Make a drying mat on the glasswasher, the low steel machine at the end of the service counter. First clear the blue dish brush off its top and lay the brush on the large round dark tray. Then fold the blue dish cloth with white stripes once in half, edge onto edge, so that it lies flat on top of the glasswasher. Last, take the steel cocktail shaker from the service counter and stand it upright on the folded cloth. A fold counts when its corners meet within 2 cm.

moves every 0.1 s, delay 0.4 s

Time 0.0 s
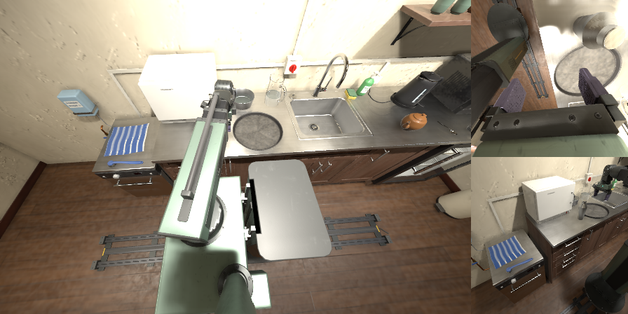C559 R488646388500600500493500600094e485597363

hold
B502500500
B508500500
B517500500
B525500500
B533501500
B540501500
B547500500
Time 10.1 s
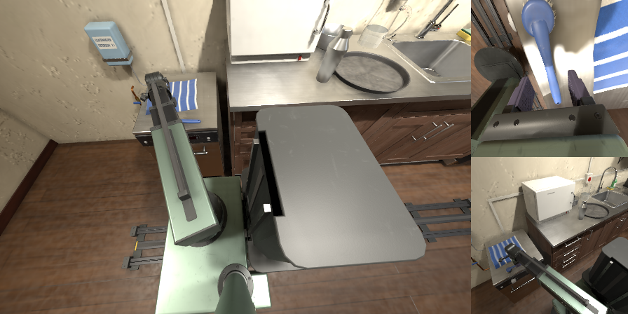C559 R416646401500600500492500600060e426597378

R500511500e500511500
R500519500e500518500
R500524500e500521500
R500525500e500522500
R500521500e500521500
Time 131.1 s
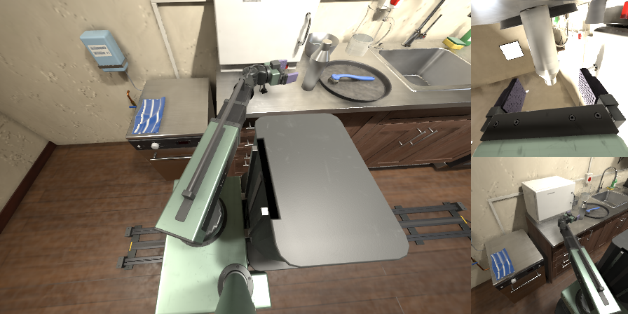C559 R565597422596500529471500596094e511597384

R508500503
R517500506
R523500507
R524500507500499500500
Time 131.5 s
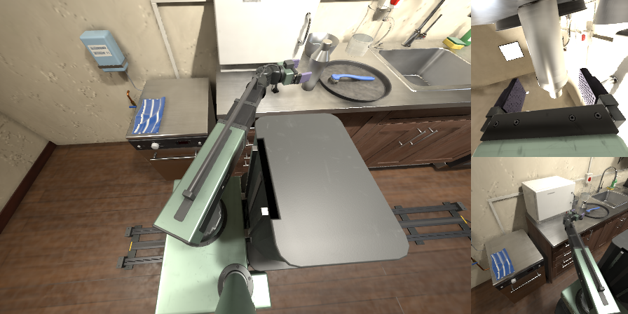C559 R576597423596500529471500596094e520597385

R525500508
R525500508
R521500507
R516500505
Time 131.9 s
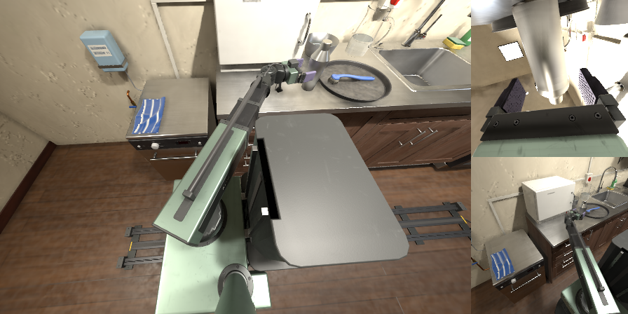C559 R582597425596500529471500596094e526597388

R509500503
hold
hold
hold
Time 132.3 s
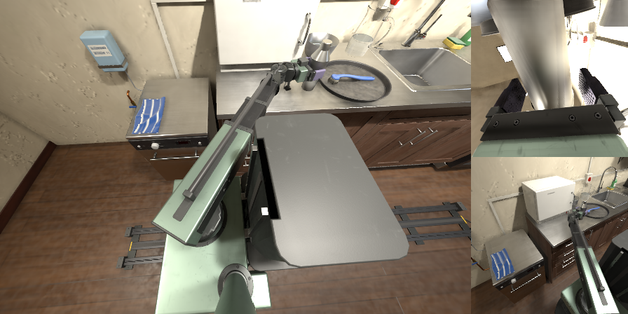C559 R593597428596500530470500596094e535597391

R500500500500500500460
R500500500500500500460
R500500500500500500460
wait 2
R500500500500500500460
R500500500500500500490
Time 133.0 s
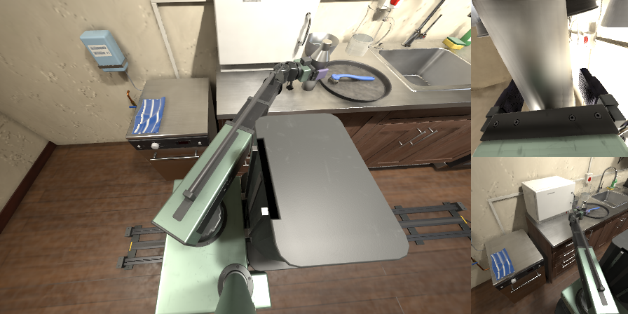C559 R595597429595500530470500595094e537597392

R500500500500500500490
R500500500500500500490
hold
hold
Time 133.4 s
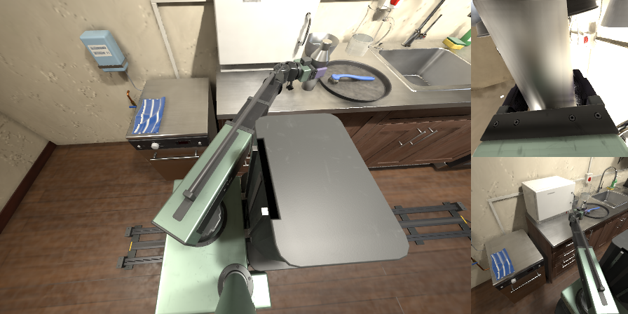C559 R595597429595500530470500595073e537597392

hold
hold
R500497500
R500492500e500492500
R500486500e500487500
R500485500e500486500
R500490500e500491500
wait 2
R484500494
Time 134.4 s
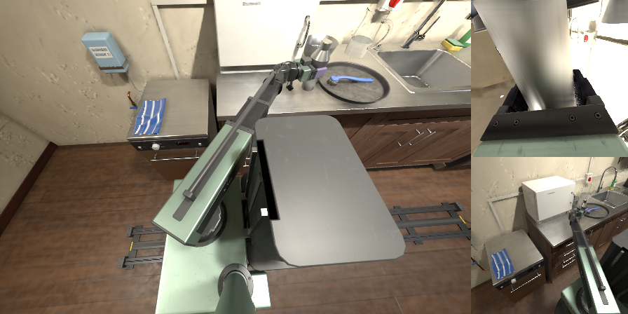C559 R595597429595500530470500595073e537597392

R467500489
R456499486
R452500485
R448500486
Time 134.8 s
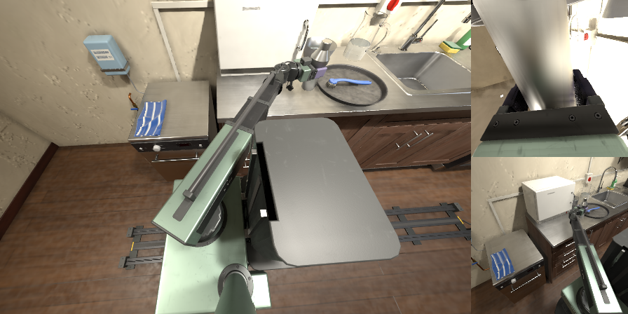C559 R595597429595500530470500595073e537597392

R448500488
R448500490
R447500492
R446500495
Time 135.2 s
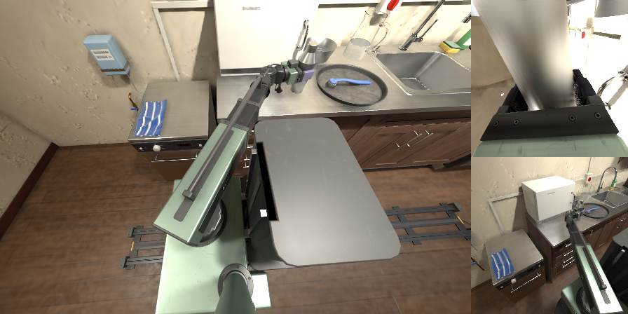C559 R575597422595500530470500595073e516597384

R446500497
R446500497
R447500498
R447500499
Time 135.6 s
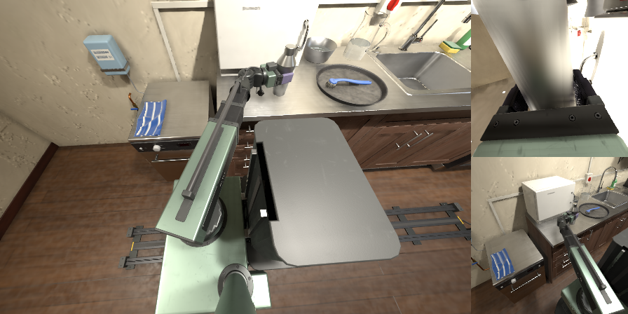C559 R551597418595500530470500595073e496597379

R446500499
R446500501500499500500
R446500503500497500500
R447500504500497500500
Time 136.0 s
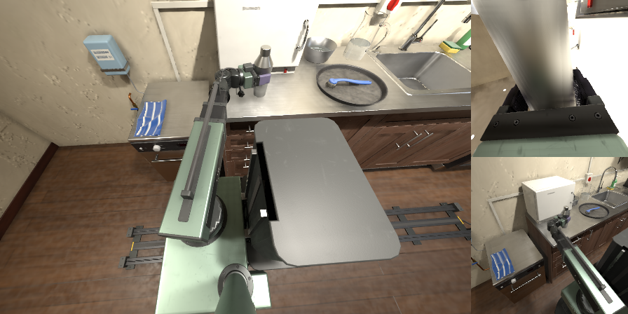C559 R527597417595500530470500595073e477597377

R446500504500497500500
R446500506500496500500
R446500506500496500500
R446500507500496500500
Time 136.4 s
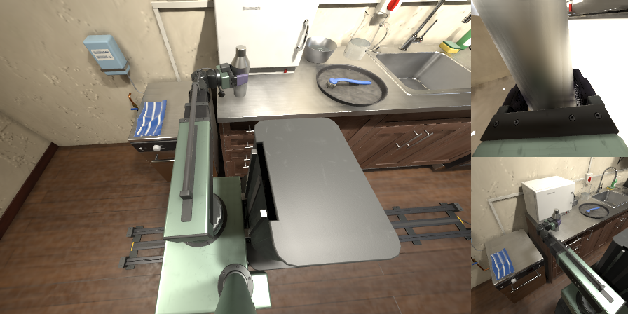C559 R506597417595500532468500595073e463597376

R446500507500496500500
R446500508500495499500
R446500510500495499500
R446500512500495500500
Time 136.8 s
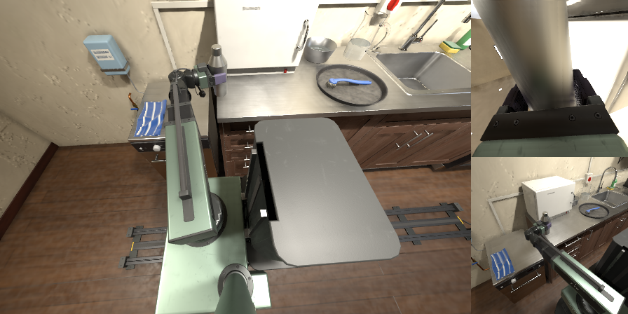C559 R482597419593500537463500593073e444597377

R446499513500495500500
R446499513500495500500
R446500514500495500500
R447500515500495501500
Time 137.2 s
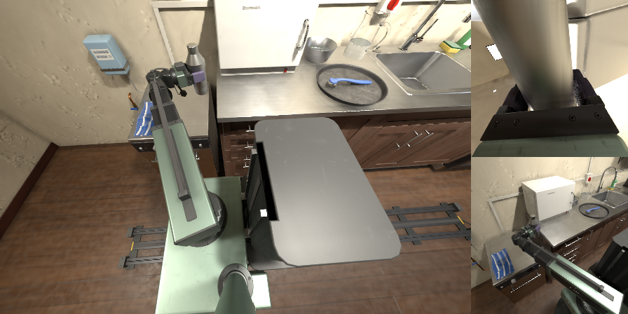C559 R459597422590500543457500590073e425597378

R447500517500495500500
R447500517500495500500
R447500517500496500500
R447499517500496500500
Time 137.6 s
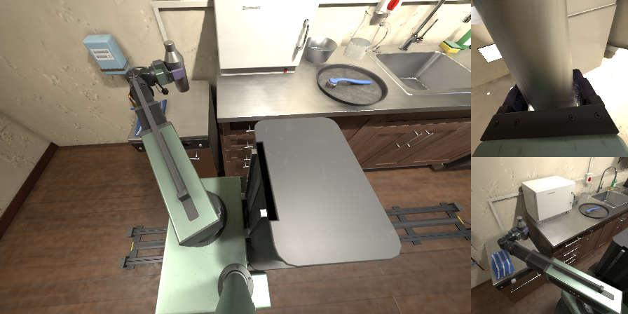C559 R435597427587499549451500587073e406597382

R447499518499495500500
R448499518499496500500
R449500519500496500500
R448500519501496500500
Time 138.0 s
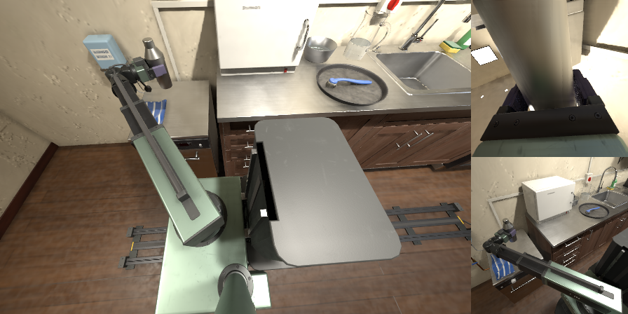C559 R412597434584500555445500584073e386597388

R450500518501497500500
R457500515500498500500
R468500511500498500500
R482500506
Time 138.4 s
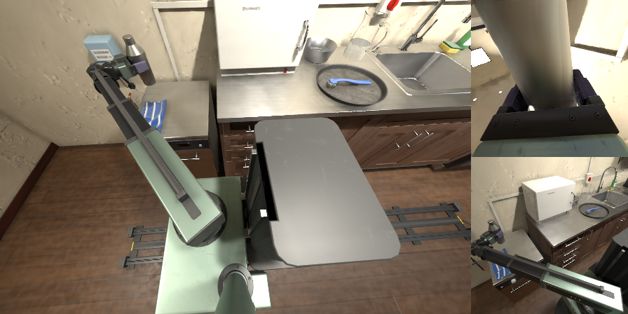C559 R389598442580500560440500580073e366597394

hold
hold
hold
hold
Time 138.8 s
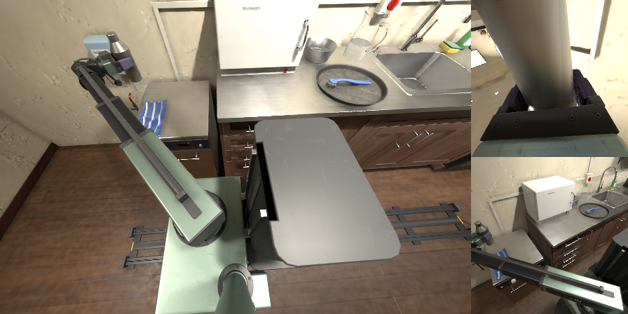C559 R369598449578500563437500578073e348597401

R500502500e500504500
R500507500e500509500
R500513500e500514500
R500518500e500518500
R500523500e500520500
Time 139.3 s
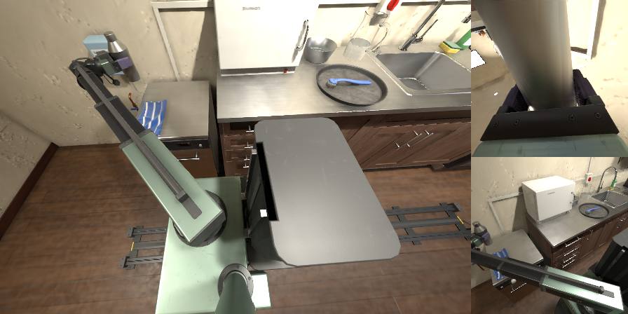C559 R368598449578500563437500578073e348597401

R500527500e500522500
R500526500e500522500
R500525500e500521500
R501525500e500521500
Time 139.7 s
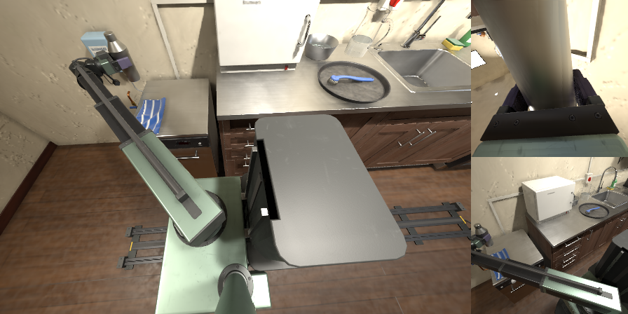C559 R368597449578500563437500578073e348597401

R501524500e500521500
R500524500e500521500
R500523500e500521500
R500525499e500521500
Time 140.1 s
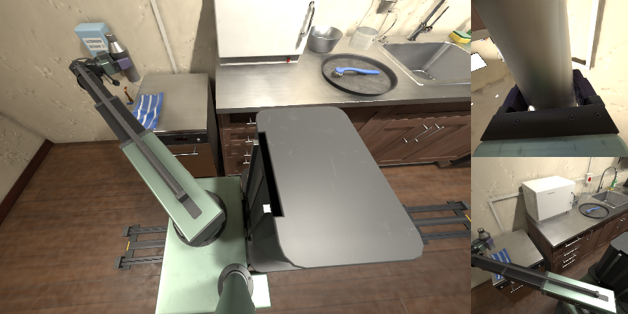C559 R368598449578502563437500578073e348597401

R500524499e500521500
R500524500e500521500
R500525500e500521501
R500525500e500521500
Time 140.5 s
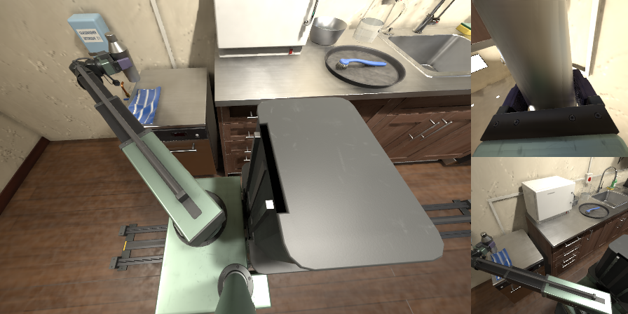C559 R369598449578502563437500578073e348597401

R500524500e500522500
R500523500e500521500
R500523500e500521500
R500521500e500521500
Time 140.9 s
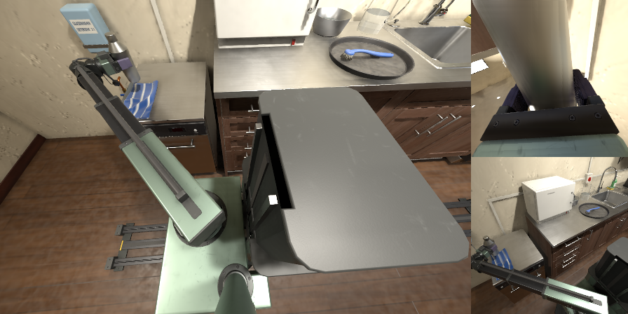C559 R369598449578502563437500578073e348597401

R500516500e500520500
R500510500e500513500
R500504500e500505500
hold
